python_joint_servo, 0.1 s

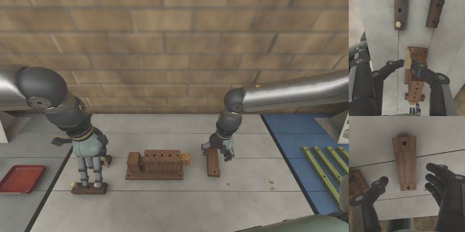R joints 104 50 -124 120 -65 -4 -98, 431 -256 81, 0 0 -100, -26 -97 0, 75, tips 0 -47 145, 23 45 147, 0 45 147, -23 46 147. L joints 120 42 -116 129 -73 14 -16, 415 191 212, 0 1 -100, 99 -17 0, 8, tips 0 14 143, 23 -84 143, 0 -11 145, -23 -89 140. Torso joints 755. Base. Camera 134 -14 682, 68 -12 -73, -17 -99 0
right.servo_j([1.819, 0.866, -2.171, 2.102, -1.135, -0.063, -1.708])
right.gripper.move(0.075)
right.move_thumb(0.000, -0.047, 0.145)
right.move_index(0.023, 0.045, 0.147)
right.move_middle(0.000, 0.045, 0.147)
right.move_ring(-0.023, 0.046, 0.147)
left.servo_j([2.091, 0.738, -2.016, 2.259, -1.276, 0.239, -0.274])
left.gripper.move(0.008)
left.move_thumb(0.000, 0.014, 0.143)
left.move_index(0.023, -0.084, 0.143)
left.move_middle(0.000, -0.011, 0.145)
left.move_ring(-0.023, -0.089, 0.140)
torso.move(0.755)
base.move(0.000, 0.000, 0.000)

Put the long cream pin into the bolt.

right.servo_j([1.812, 0.866, -2.173, 2.100, -1.129, -0.069, -1.711])
right.move_index(0.023, 0.046, 0.147)
right.move_middle(0.000, 0.046, 0.147)
left.servo_j([2.093, 0.584, -1.982, 2.202, -1.228, 0.286, -0.166])
left.gripper.move(0.000)
left.move_thumb(0.000, -0.005, 0.134)
left.move_index(0.023, -0.089, 0.140)
left.move_middle(0.000, 0.017, 0.129)
torso.move(0.758)
